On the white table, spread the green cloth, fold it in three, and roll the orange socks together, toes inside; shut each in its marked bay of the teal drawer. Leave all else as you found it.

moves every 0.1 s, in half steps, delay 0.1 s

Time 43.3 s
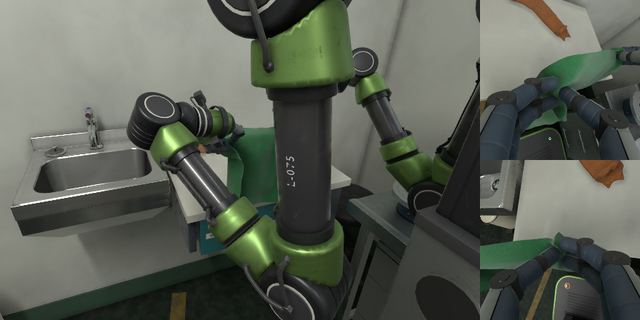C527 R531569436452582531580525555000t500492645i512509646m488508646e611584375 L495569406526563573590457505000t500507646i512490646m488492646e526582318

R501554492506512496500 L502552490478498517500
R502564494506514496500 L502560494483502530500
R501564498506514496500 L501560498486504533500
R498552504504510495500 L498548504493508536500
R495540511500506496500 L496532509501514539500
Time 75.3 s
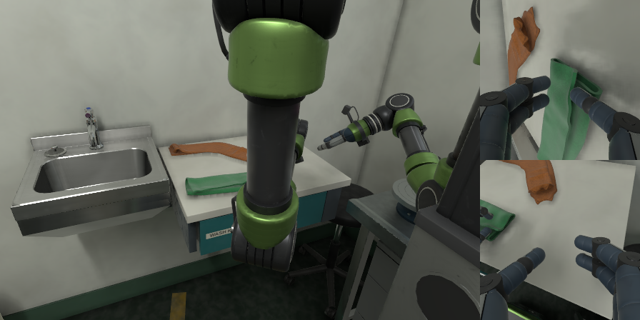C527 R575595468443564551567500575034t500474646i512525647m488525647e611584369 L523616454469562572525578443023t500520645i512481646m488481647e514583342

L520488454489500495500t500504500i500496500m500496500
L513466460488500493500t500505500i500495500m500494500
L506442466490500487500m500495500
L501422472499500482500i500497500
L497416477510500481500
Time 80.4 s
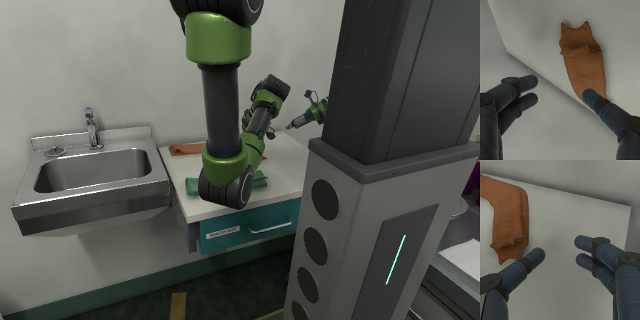C527 R555595512442564551566499575034t500474646i512525647m488525647e592584415 L516598490505570571423548458050t500534646i512467647m488467647e496583385

L514500502482534536500t500503500i500497500
L514500502481532533500
L514500504479534532500
L517504505471540537500
L523506508462548542500
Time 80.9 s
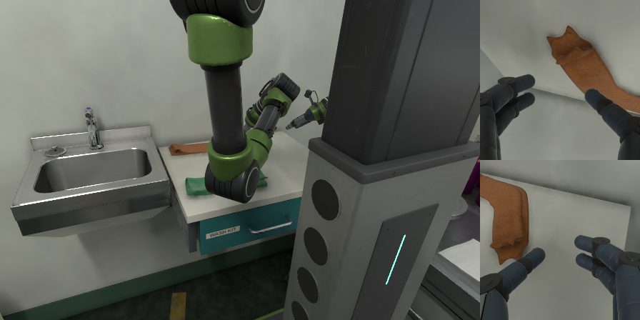C527 R555595512442564551566499575034t500474646i512525647m488525647e592584415 L519598491503579561406523475057t500537645i512464647m488464647e499582390

L527510508454550541500
L529512508451552537500
L527512508457556534500
L527514508463564530500
L525516507471572527500
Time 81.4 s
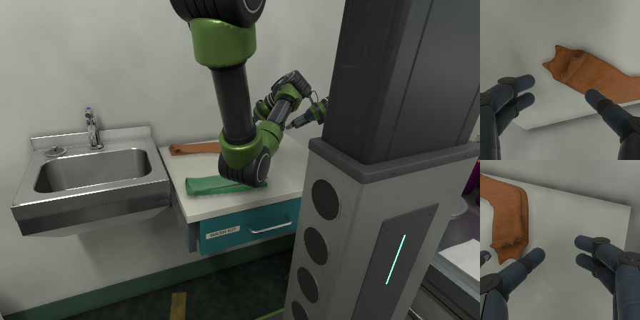C527 R555595512442564551566500575034t500474646i512525647m488525647e592584415 L525601493495595532401490513057t500537645i512464647m488464647e506579401

L524514506477576523500
L516510503485556513500
L507506499493530506500
L503502497499510502500
hold
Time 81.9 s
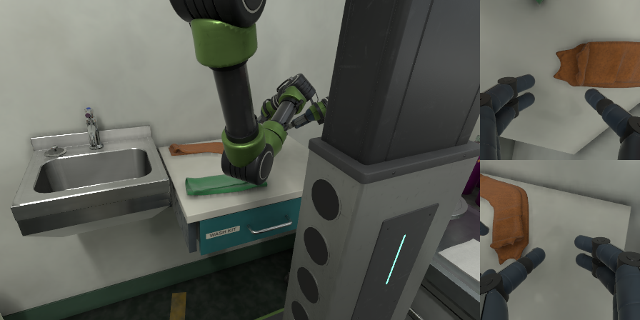C527 R555595512442564551566500575034t500474646i512525647m488525647e592584415 L529604494492598519419482556057t500537645i512464647m488464647e508578402

L499498497
hold
L485516509498500499500
L463550525496500500500
L452574534495498502500
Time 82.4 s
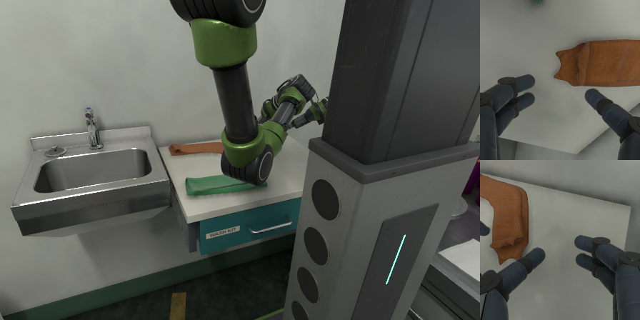C527 R555595512442564551566500575034t500474646i512525647m488525647e592584415 L529604494491598519420482557057t500537645i512464647m488464647e507578402

L458580527
L476570516499500502500
L489562504
L494546499501500503500t500495500i500505500m500505500
L494528499505500504500
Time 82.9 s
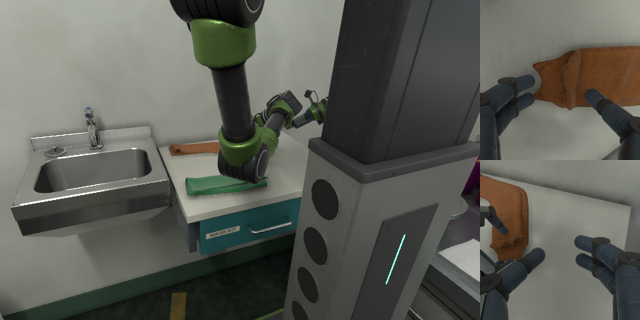C527 R555595512442564551566500575034t500474646i512525647m488525647e592584415 L522620499490598516420483557057t500537645i512464647m488464647e505578403

L492512503506500507500t500495500i500505501m500505500
L489512504509500510500t500495500i500504501m500505500
L487510505508498512500t500495500i500504501m500505500
L487510505510498513500t500495500i500503501m500505500
L487510505510498513500t500495500i500503502m500505500
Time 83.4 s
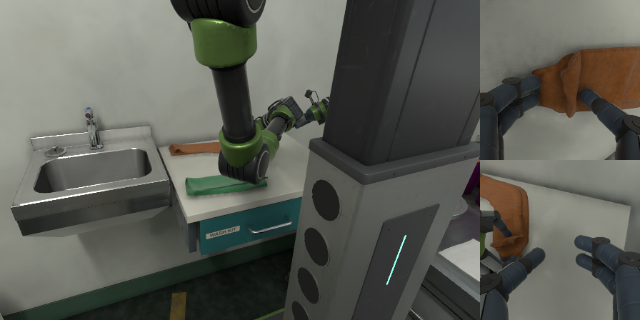C527 R555595512442564551566500575034t500474646i512525647m488525647e592584415 L521622500486597519420477556043t500530646i512470645m488471646e505578403

L488510503510500513500t500495500i500502502m500505500
L488510503510500513500t500495500i500502502m500504500
L486508503510500513500t500495500i500502502m500504501
L488508503509498510500t500495500i500501502m500504501
L488508503509498510500t500495500i500501502m500503501
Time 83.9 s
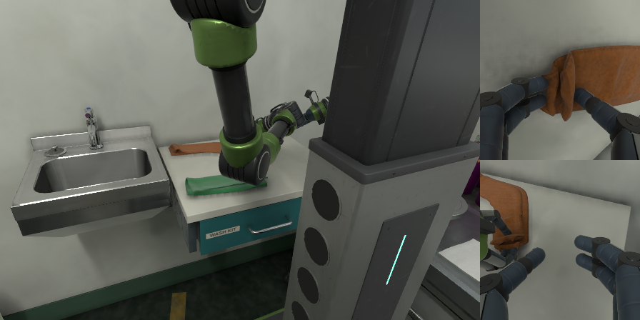C527 R555595512442564551566500575034t500474646i512525647m488525647e592584415 L519622502478594524422468554027t500523646i512479645m488479646e506578402

L487498505503500503500t500495500i500501502m500504501
L484482506491502490500t500495500i500501502m500504501
L481466509483502475500t500495500i500502502m500504501
L481456509477502468500t500495500i500504501m500506500
L481456509476502465500t500495500i500505500m500506500
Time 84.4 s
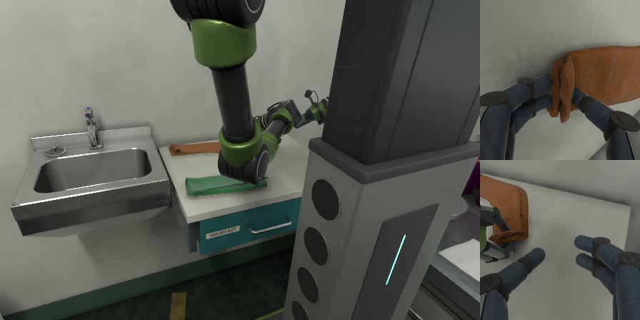C527 R555595512442564551566500575034t500474646i512525647m488525647e592584415 L516621503478595524422468554016t500516646i512483646m488484647e505578403

L480464511474504465500t500495500i500506500m500506500
L479470513474504465500t500495500i500506500m500506500
L478478515475504463500t500495500i500506500m500507499
L476484516475504463500t500494500i500506500m500507499
L474490515474504465500t500493499i500507499m500508498
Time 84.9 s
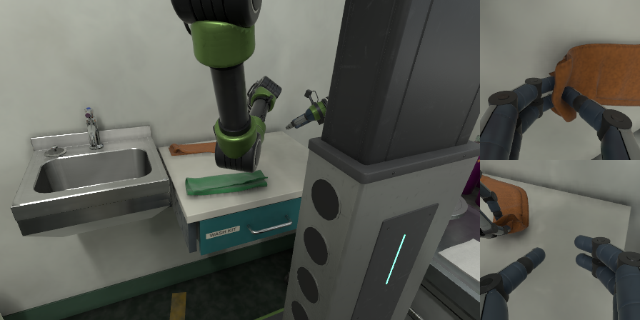C527 R555595512442564551566500575034t500474646i512525647m488525647e592584415 L513614506504600506419500559002t500510646i512490647m488491648e502575412

L473494517474504465500t500498499i500507499m500508499
L473498517474502465500i500508499m500504498
L472504518474502465500t500491496i500506497m500508496
L470514519474502465500t500484493i500508495m500511494
L467522520477502464500t500481492i500511494m500514494
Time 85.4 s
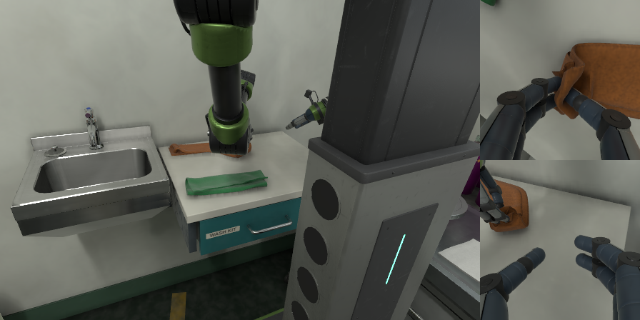C527 R555595512442564551566500575034t500474646i512525647m488525647e592584414 L508613509530594486425533557000t500510647i512495648m488493648e496570424

L467528520478502464500
L471522516484500471500t500486493i500509495m500512494
L481512509t500497497i500500498m500502497
L488500503t500510499i500489499m500491498
L495496502503498499500t500514500i500486500m500487499
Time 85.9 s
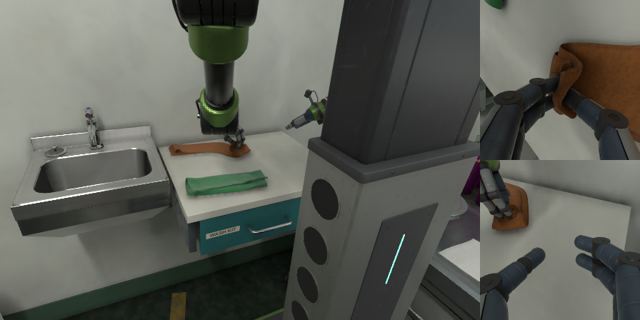C527 R555595512442564551566500575034t500474646i512525647m488525647e592584414 L502617513552580471437559551000t500508646i512494647m488493648e489562434

L496494500504498502500t500515500i500486500m500486499
L496496500504498502500t500508500i500493500m500492500
L495496502504498502500t500502500m500497500
L495496502
L489480504506500507500t500508500i500491500m500491500
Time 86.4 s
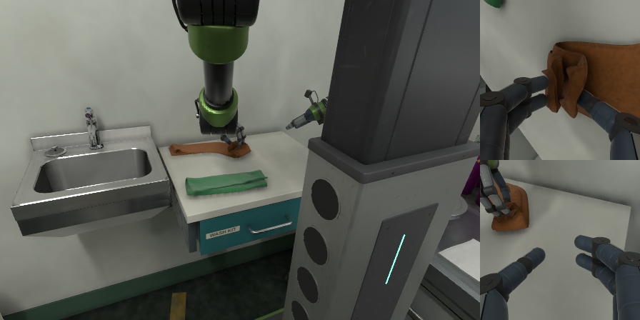C527 R555595512442564551566500575034t500474646i512525647m488525647e592584414 L501617514553580472437559551026t500522646i512479646m488479646e488562434

L483456510508502517500t500510500i500490500m500490500
L483442510514502528500
L496448500519500532500m500496500
L513462486524498535500
L526476474526496535500
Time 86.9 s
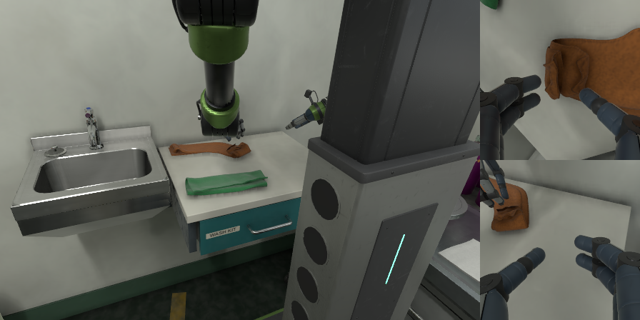C527 R555595512442564551566500575034t500474646i512525647m488525647e592584414 L498609516541589479430546555044t500531646i512470646m488470646e490563433

L535482470528496536500
L539486467530496537500
L541488466530498535500
L541490466530498535500
L541490466528496536500
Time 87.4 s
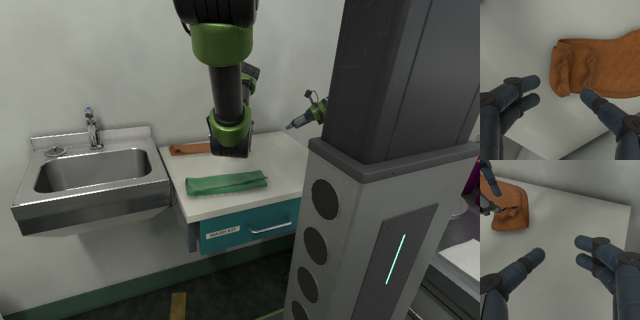C527 R555595512442564551566500575034t500474646i512525647m488525647e592584414 L505605511516599500420513559045t500532646i512470646m488470646e498572419

L542492464528496536500
L533492471524498530500
L520496480
hold
hold
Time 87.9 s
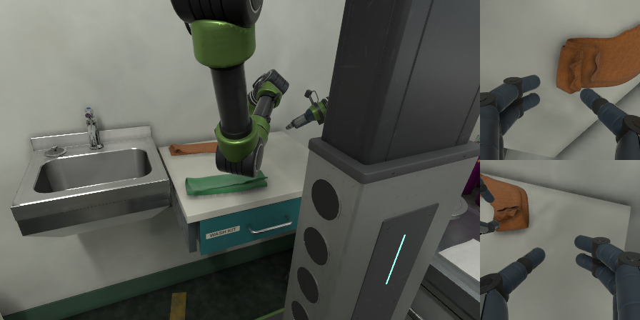C527 R555595512442564551566500575034t500474646i512525647m488525647e592584415 L512604506493598518420484557045t500532646i512470646m488470646e503577407

hold
hold
L483536510505502513500t500499500
L467570520507506523500t500495499i500503500m500503500
L468584519507506523500t500498500i500502500m500502500
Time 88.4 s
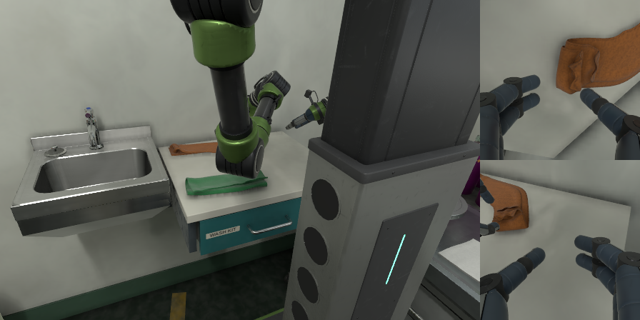C527 R555595512442564551566500575034t500474646i512525647m488525647e592584415 L511605506490598519420481557045t500532646i512470646m488470646e503577406

L478572510t500495499i500504500m500504500
L490560502t500501500i500501500m500501500
L496552498t500496500i500504500m500504500
L496534498505500504500t500496500i500505500m500505500
L496516500509500508500
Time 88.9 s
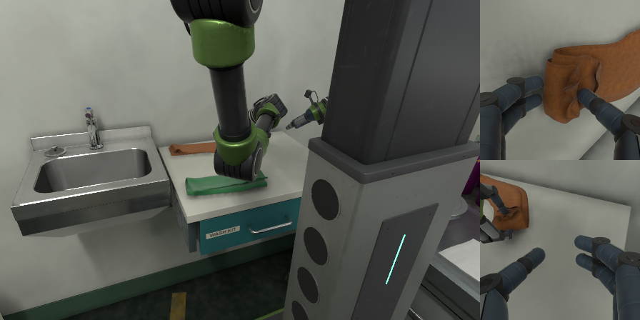C527 R555595512442564551566500575034t500474646i512525647m488525647e592584415 L507621509481596523424471558038t500528645i512473646m488473646e502578404

L496506500511500514500t500496500i500503501m500505500
L495504502511500514500t500496500i500503501m500504500
L495504502511498514500t500496500i500502501m500504500
L495504502511498514500t500496500i500502501m500504500
L495504502513498515500t500496500i500502501m500504500
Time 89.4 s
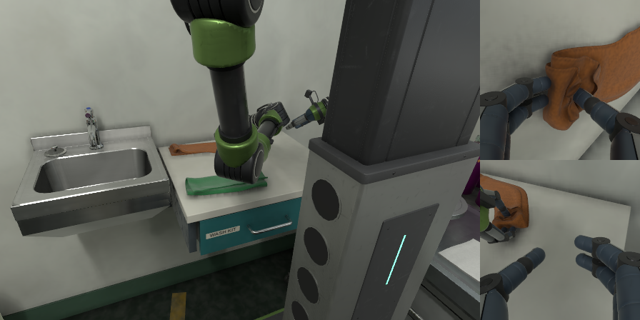C527 R555595512442564551566500575034t500474646i512525647m488525647e592584415 L506622509473592529427461556023t500521645i512482645m488481646e503579403

L493502501513500515500t500496500i500502501
L493502501511500514500t500496500i500502501m500503500
L493502501511500514500t500496500i500502501m500503500
L493502501511498514500t500496500i500502501m500503501
L493500501510498513500t500496500i500503501m500503501
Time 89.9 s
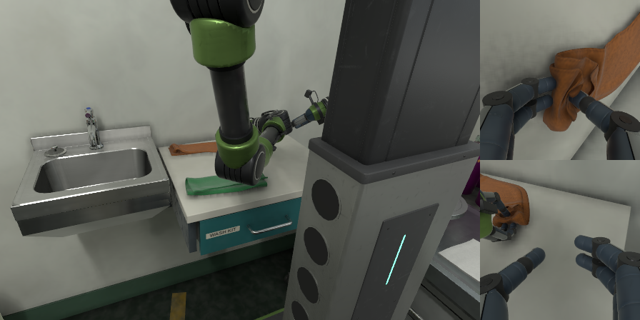C527 R555595512442564551566500575034t500474646i512525647m488525647e592584415 L505623510464586536431449551012t500516645i512488646m488486646e503579402

L492490503499500497500t500495500i500503501m500504501
L489480506486502483500t500495500i500504501m500505500
L485470509476502470500t500495500i500505500m500506500
L485468509472504464500t500494499i500506499m500507499
L484468511470504463500t500498499i500508499m500507499
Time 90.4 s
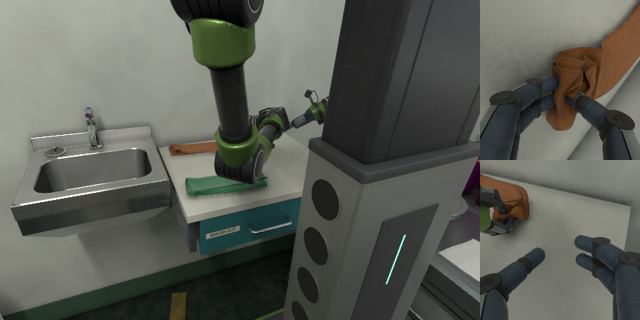C527 R555595512442564551566500575034t500474646i512525647m488525647e592584415 L503620512468589533429454553005t500512646i512490648m488490647e503579403

L484470511470504463500m500508499
L482472512470504463500i500509499m500509499
L478476515470502463500t500494498i500506498m500505498
L475478517470502463500t500488495i500509495m500508495
L471480520470502463500t500482493i500513493m500512493
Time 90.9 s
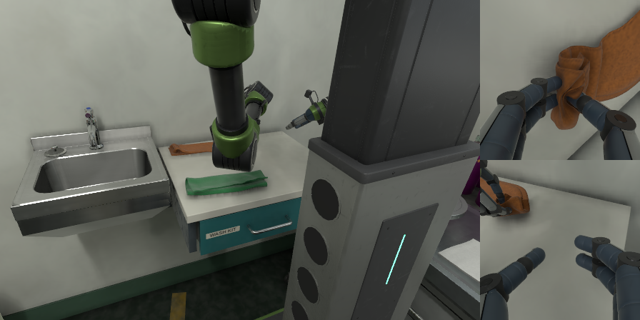C527 R555595512442564551566500575034t500474646i512525647m488525647e592584415 L500615514494599513422488562004t500514647i512494649m488493649e500575412

L466484522470504463500t500482492i500514493m500513493
L465488526470504463500t500483493m500514494
L463494525474502465500
L462498527480500467500
L460506526497496472500
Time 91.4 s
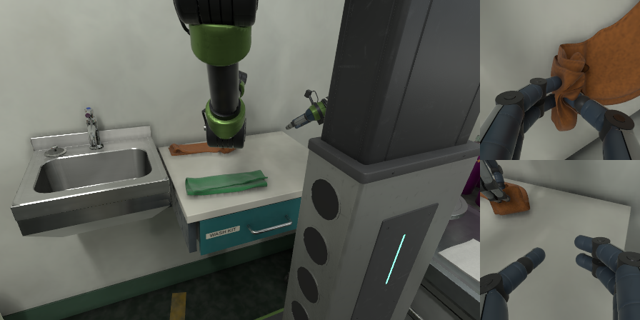C527 R555595512442564551566500575034t500474646i512525647m488525647e592584414 L495613518519598492424520562001t500511646i512493648m488492648e493567428

L458514527515490480500
L456524526527484483500
L456528525528482486500i500514493m500514493
L468518519522486490500t500491496i500508495m500508495
L480508511t500502499i500496498m500497498
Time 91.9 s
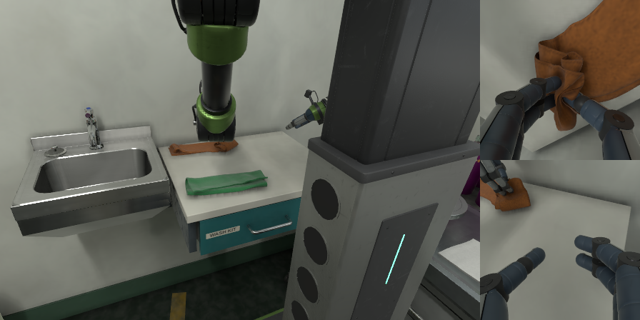C527 R555595512442564551566499575034t500474646i512525647m488525647e592584414 L485616526538593500425531559001t500511646i512493648m488492648e486566429

L490498507507496499500t500510499i500488498m500489498
L495496502504498502500t500511500i500487499m500488499
L496496500504498502500t500510500i500489499m500489499
L496496500t500504500i500495500m500495500
L496496500t500501500m500499500
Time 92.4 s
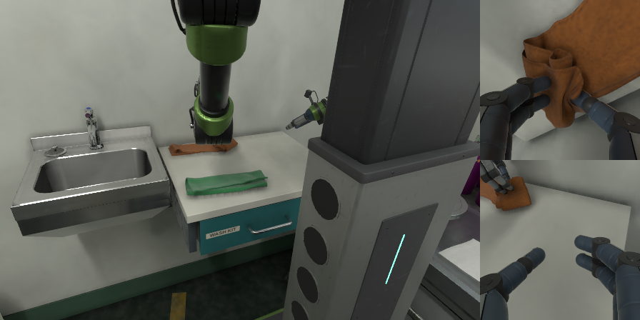C527 R555595512442564551566500575034t500474646i512525647m488525647e592584414 L483617528539592507423528558023t500521645i512481646m488481646e485567428

L495492502503500503500t500505500i500495500m500495500
L487472510506500511500t500509500i500490500m500491500
L483450514508502521500
L490444509501502522500
L503454497492502518500
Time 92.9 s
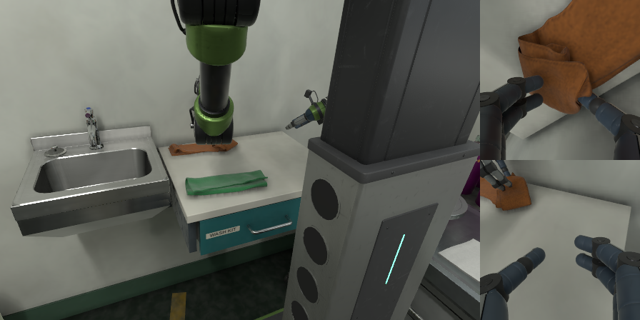C527 R555595512442564551566499575034t500474646i512525647m488525647e592584414 L480613529534594510422522558041t500530645i512472646m488472646e485566428

L518470484482498512500
L528480475476496509500
L535488470481492509500
L539488467488488512500
L543490462500484520500
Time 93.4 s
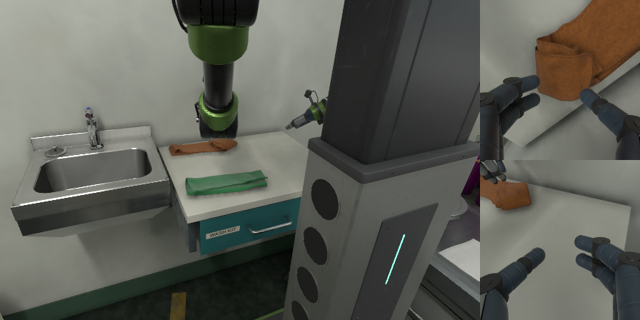C527 R555595512442564551566500575034t500474646i512525647m488525647e592584414 L484606527524597500419520555045t500531645i512469646m488470646e489564432

L544490460511482525500
L544492458518480528500
L544492460522480529500
L544492460522480529500
L541492461522482529500
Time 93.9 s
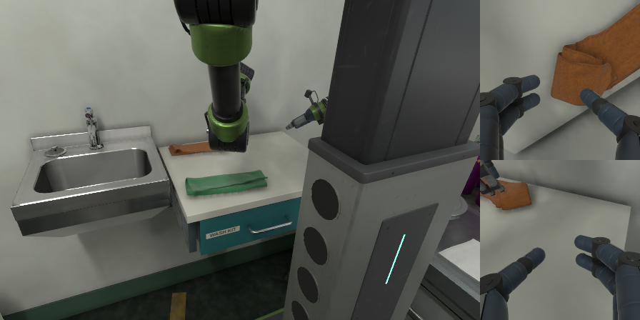C527 R555595512442564551566500575034t500474646i512525647m488525647e592584414 L493605519506599509410502544045t500531645i512469646m488470646e497570423

L527494473515488520500
hold
hold
hold
L501498498
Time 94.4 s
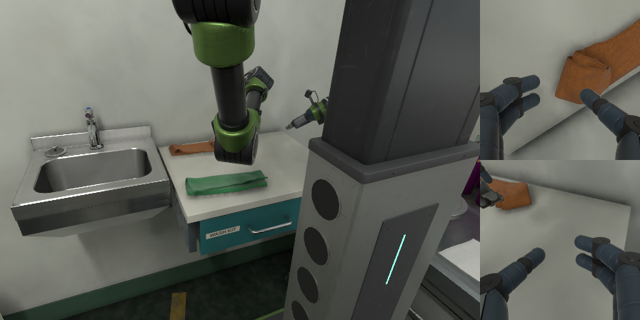C527 R555595512442564551566500575034t500474646i512525647m488525647e592584415 L498604514492598519408485536045t500531645i512469646m488470646e501574416

hold
L498508505501504507500t500499500i500501500m500501500
L489524519505514518500t500494499i500504499m500504499
L484540532505524528500t500498500i500501500m500501500
L481548538507528534500t500494499i500505499m500505499
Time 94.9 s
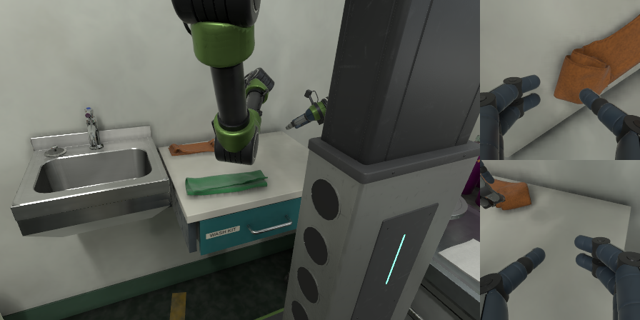C527 R555595512442564551566500575034t500474646i512525647m488525647e592584414 L497605515490598519409483537044t500531645i512469646m488470646e501574416

L483550534507526529500t500502501i500500501m500499501
L488552523506518520500
L493554512504510511500
L497554503502504505500
L498544499504502506500t500495500i500505500m500505500
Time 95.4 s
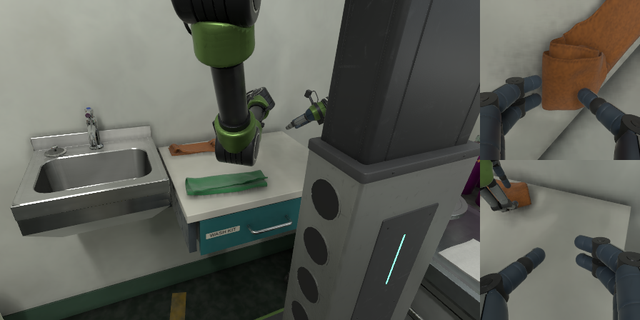C527 R555595512442564551566500575034t500474646i512525647m488525647e592584414 L494615522475593526421465550040t500529645i512472647m488472647e502574415

L498526499507500510500
L496512500510500513500t500495500i500505500m500505500
L496506500512498516500t500495500i500504501m500505500
L493506501512498516500t500495500i500503501m500505500
L493504501514498517500t500495500i500503501m500505500
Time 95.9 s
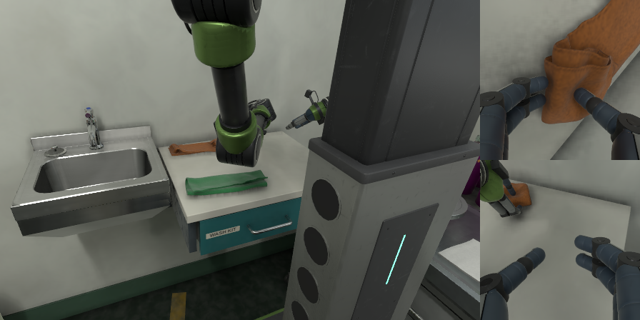C527 R555595512442564551566500575034t500474646i512525647m488525647e592584414 L493622523468590530425456549028t500524646i512480646m488478646e502574414

L493504501514498517500t500495500i500503501m500504500
L494502499514498519500t500495500i500503501m500504500
L494502499512498518500t500495500i500503501m500504500
L494502499512498518500t500494500i500504501m500504501
L494502499512498516500t500494499i500504500m500504500
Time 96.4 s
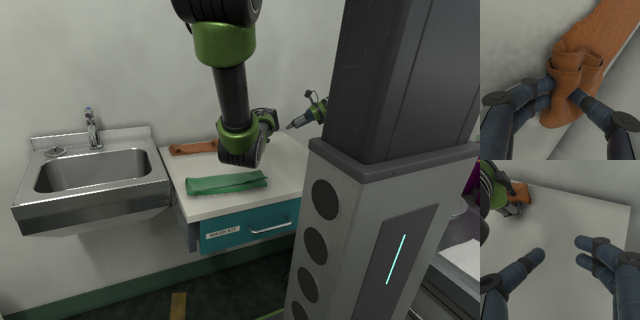C527 R555595512442564551566500575034t500474646i512525647m488525647e592584415 L492622524457582537430444544016t500518646i512486646m488484646e504574413

L494502499514498517500t500494500i500505500m500505500
L491496500508498508500t500494500i500505500m500506500
L488486501496496489500t500494500i500505500
L485476500485494474500t500498499i500506500m500506500
L485472500480494465500i500508499m500508499
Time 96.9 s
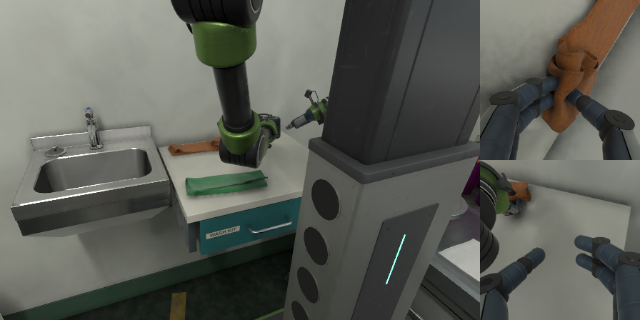C527 R555595512442564551566500575034t500474646i512525647m488525647e592584415 L490622525450576542435435539007t500513647i512490648m488489648e504574414

L486470498477494462500i500509499m500508499
L487470501478494460500m500509498
L487470501478494460500t500493498i500505498m500505498
L485474500478494460500t500487495i500509495m500508496
L483474499478494460500t500482492i500512493m500511494
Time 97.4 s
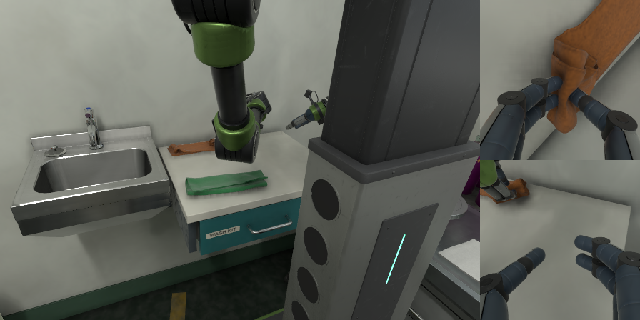C527 R555595512442564551566500575034t500474646i512525647m488525647e592584415 L488617525469591528420459543006t500516647i512494649m488493648e501573418

L481476498478494460500t500481492i500514493m500513494
L479478497482490462500
L477480497486484463500t500483493
L476484496490478463500
L474486495494474464500
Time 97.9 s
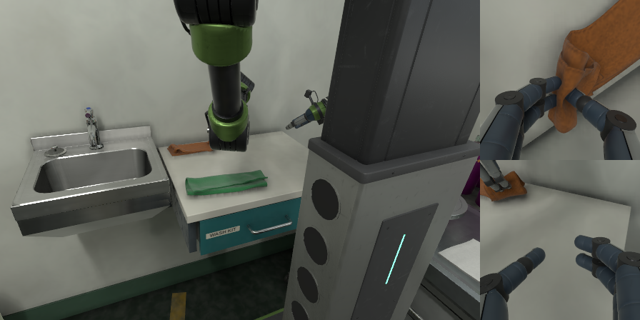C527 R555595512442564551566500575034t500474646i512525647m488525647e592584414 L485612525499599512409494541004t500513646i512493648m488492648e496569425

L472488494496472465500
L470490493496470465500
L468494493496470465500
L468496493494470464500
L468496493496472465500
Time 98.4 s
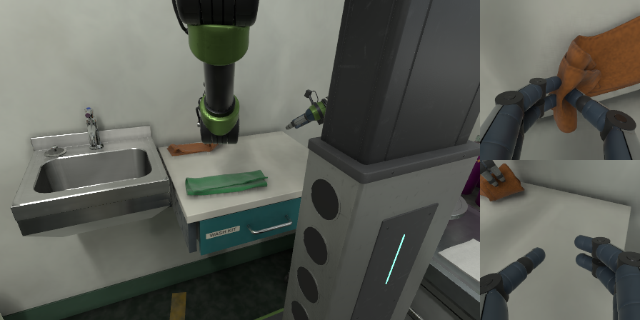C527 R555595512442564551566500575034t500474646i512525647m488525647e592584414 L479610524523597510404520521003t500513646i512493648m488492648e489566429

L469500491496472465500
L467504490498472464500
L463510490501472463500
L458516490504472465500
L457522488507472464500
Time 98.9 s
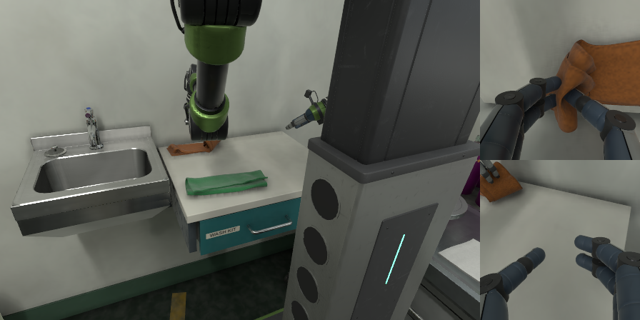C527 R555595512442564551566500575034t500474646i512525647m488525647e592584414 L474610523542589514410543502003t500513646i512493648m488492648e481565430

L457526488509472465500
L457528488507474464500
L464522488507478470500t500487494i500512494m500511494
L475512493t500496498i500502497m500502497
L487502494t500506499i500491498m500491498
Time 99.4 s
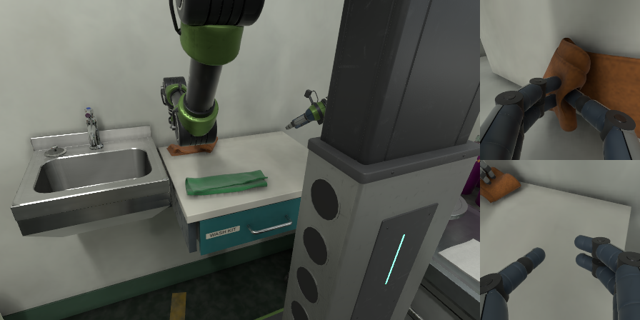C527 R555595512442564551566499575034t500474646i512525647m488525647e592584414 L464616521561573530427567487002t500512646i512493648m488492648e473566425

L495496498t500510500i500488498m500488499
L495496496t500510501i500487499m500488500
L495496496t500506501i500492500m500492500
L495494496t500502500i500497500m500497500
L495494496
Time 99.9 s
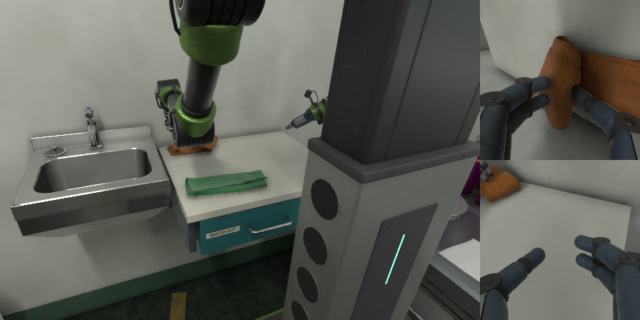C527 R555595512442564551566499575034t500474646i512525647m488525647e592584414 L462616520563571532429569486025t500522646i512479646m488480647e472567424

L489482495497498507500t500508500i500492500m500492500
L480460491494496519500t500510500i500491500m500491500
L481446489491498531500t500508500m500492500
L495448491490500537500
L515460496492504538500i500498500
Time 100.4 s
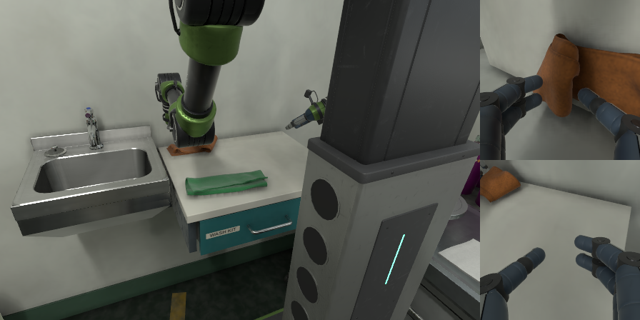C527 R555595512443564551566499575034t500474646i512525647m488525647e592584414 L459611519556577531423562483042t500530646i512471647m488471647e472567425

L529472498494506539500
L539482500496510540500
L547488503496512540500
L550490505496512540500
L552488505496510540500
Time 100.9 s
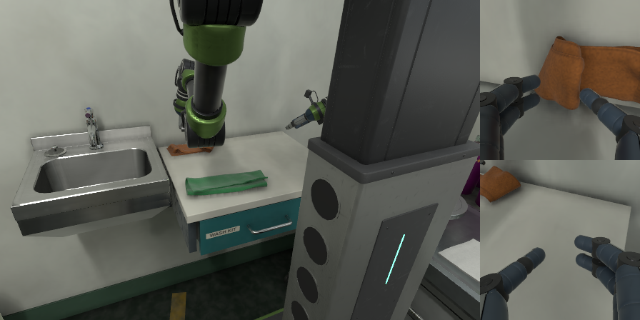C527 R555595512443564551566499575034t500474646i512525647m488525647e592584414 L464605519532591525408536485045t500531646i512470647m488470647e481568426

L551490503498510540500
L551490503498510540500
L552490501496512540500
L551490503496512540500
L543492501497510531500
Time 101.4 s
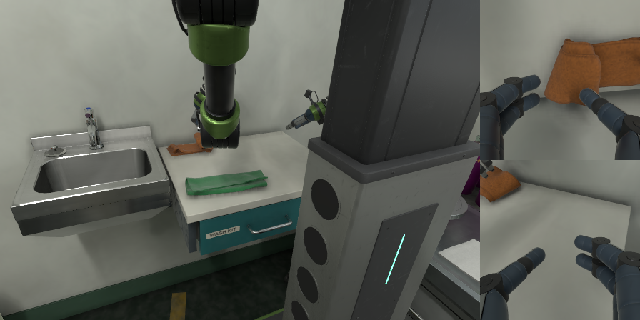C527 R555595512442564551566499575034t500474646i512525647m488525647e592584414 L475603520505598520401507492045t500531646i512470647m488470647e491568426

L526496500498506519500
L511498500500502509500
L501498498
hold
hold
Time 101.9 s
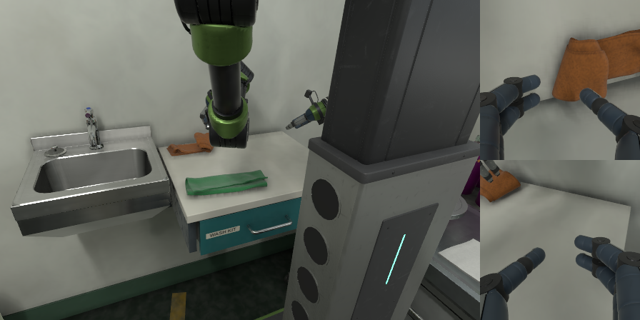C527 R555595512442564551566500575034t500474646i512525647m488525647e592584414 L480603521491598519400492496045t500531646i512470647m488470647e496568426

L492518508496500514500
L486538518492502527500
L482554525489502539500
L483556523490502542500
L488554517494502533500
